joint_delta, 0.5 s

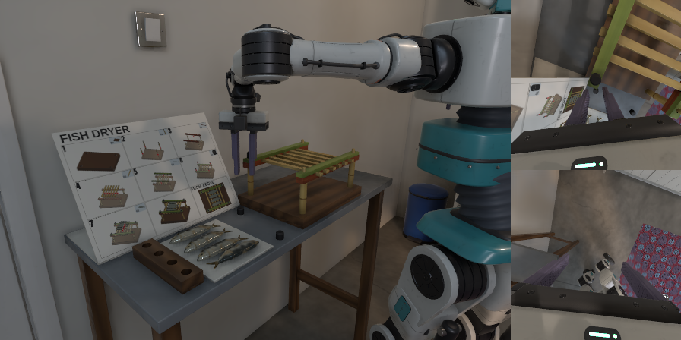R joints 101 67 -78 126 -73 105 -68, 340 -272 263, 0 0 -100, -77 -64 0, 128. L joints 69 99 -76 108 91 -82 -19, 320 521 120, 0 0 -100, -48 -88 0, 32. Torso joints 380. Base. Camera -554 732 412, 92 -25 -31, -27 -96 0

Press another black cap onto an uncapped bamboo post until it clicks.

L442511400478471655469500 B500500500
